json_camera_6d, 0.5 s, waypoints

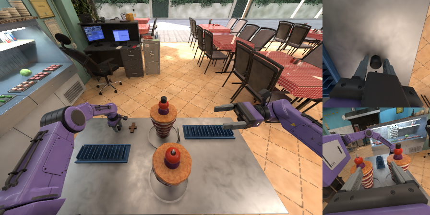R 245 39 437, -99 12 12, -1 -70 71, 80. L -333 160 839, 0 71 71, 26 -68 68, 44. Base. Head 0 45. Camera 722, 0 -71 -70
{"right": {"position": [0.245, 0.039, 0.437], "rotation": [-0.170, -0.698, -0.695, -0.006, -0.705, 0.709], "gripper": 0.080}, "left": {"position": [-0.333, 0.160, 0.839], "rotation": [-0.964, -0.188, 0.187, 0.265, -0.682, 0.682], "gripper": 0.044}, "base": [0.000, 0.000, 0.000], "head": [0.002, 0.781]}

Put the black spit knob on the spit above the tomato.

{"right": {"position": [0.245, 0.039, 0.437], "rotation": [-0.170, -0.698, -0.695, -0.006, -0.705, 0.709], "gripper": 0.080}, "left": {"position": [-0.334, 0.161, 0.839], "rotation": [-0.964, -0.188, 0.187, 0.265, -0.682, 0.681], "gripper": 0.032}, "base": [0.000, 0.000, 0.000], "head": [0.003, 0.781]}
